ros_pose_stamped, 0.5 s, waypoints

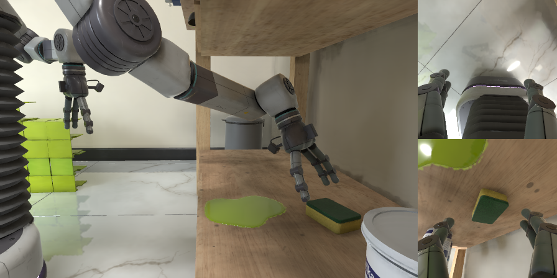R 687 -528 74, -2 -50 -87, 100 -4 0, 119, tips 0 -69 146, 12 67 147, -12 67 147. L 407 78 178, 0 0 -100, 0 -100 0, 126, tips 0 75 145, 12 -74 147, -12 -74 147. Camera 138 -709 278, 72 67 -18, 69 -73 0
right_pose: {position: {x: 0.6868, y: -0.5284, z: 0.0742}, orientation: {x: 0.697, y: 0.668, z: -0.187, w: 0.178}}
right_gripper: {position: 0.1186}
right_thumb: {thumb_x: 0.0000, thumb_y: -0.0685, thumb_z: 0.1458}
right_index: {index_x: 0.0115, index_y: 0.0672, index_z: 0.1466}
right_middle: {middle_x: -0.0115, middle_y: 0.0672, middle_z: 0.1466}
left_pose: {position: {x: 0.4074, y: 0.0784, z: 0.1781}, orientation: {x: 1.000, y: 0.000, z: 0.000, w: 0.001}}
left_gripper: {position: 0.1261}
left_thumb: {thumb_x: 0.0000, thumb_y: 0.0751, thumb_z: 0.1454}
left_index: {index_x: 0.0115, index_y: -0.0741, index_z: 0.1465}
left_middle: {middle_x: -0.0115, middle_y: -0.0741, middle_z: 0.1465}

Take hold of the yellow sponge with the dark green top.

right_pose: {position: {x: 0.6855, y: -0.5574, z: 0.0325}, orientation: {x: 0.692, y: 0.673, z: -0.187, w: 0.181}}
right_gripper: {position: 0.1056}
right_thumb: {thumb_x: 0.0000, thumb_y: -0.0603, thumb_z: 0.1452}
right_index: {index_x: 0.0115, index_y: 0.0586, index_z: 0.1460}
right_middle: {middle_x: -0.0115, middle_y: 0.0586, middle_z: 0.1460}
left_pose: {position: {x: 0.4075, y: 0.0783, z: 0.1778}, orientation: {x: 1.000, y: 0.000, z: 0.000, w: 0.000}}
